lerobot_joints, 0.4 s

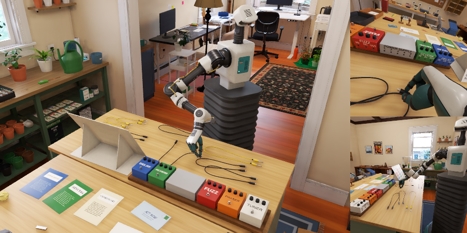R joints -25 53 114 8 -68 111, 368 -485 64, 32 13 -94, 30 -95 -3, 0, tips 16 37 124, 16 57 126, 7 45 62, -10 43 56, -22 42 50. Torso joints 430. Base. Camera 1550 -1187 1051, -79 37 -48, 43 90 0
{"j1.pos": -25.0, "j2.pos": 53.5, "j3.pos": 114.5, "j4.pos": 7.8, "j5.pos": -68.3, "j6.pos": 110.6, "grip.pos": 0, "thumb_x.pos": 16.2, "thumb_y.pos": 37.0, "thumb_z.pos": 124.2, "index_x.pos": 15.9, "index_y.pos": 57.3, "index_z.pos": 126.2, "middle_x.pos": 6.7, "middle_y.pos": 45.3, "middle_z.pos": 62.2, "ring_x.pos": -10.2, "ring_y.pos": 43.2, "ring_z.pos": 55.5, "little_x.pos": -22.1, "little_y.pos": 41.7, "little_z.pos": 50.5, "t1.pos": 430.0, "forward.pos": 0.0, "left.pos": 0.0, "turn_left.pos": 0.0}

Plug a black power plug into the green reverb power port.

{"j1.pos": -17.8, "j2.pos": 48.0, "j3.pos": 111.3, "j4.pos": 5.2, "j5.pos": -82.0, "j6.pos": 116.0, "grip.pos": 0, "thumb_x.pos": 17.3, "thumb_y.pos": 46.1, "thumb_z.pos": 121.5, "index_x.pos": 17.4, "index_y.pos": 47.6, "index_z.pos": 123.1, "middle_x.pos": 6.7, "middle_y.pos": 45.4, "middle_z.pos": 62.1, "ring_x.pos": -10.3, "ring_y.pos": 43.4, "ring_z.pos": 55.3, "little_x.pos": -21.6, "little_y.pos": 41.7, "little_z.pos": 50.9, "t1.pos": 430.0, "forward.pos": -0.1, "left.pos": -0.1, "turn_left.pos": 0.0}
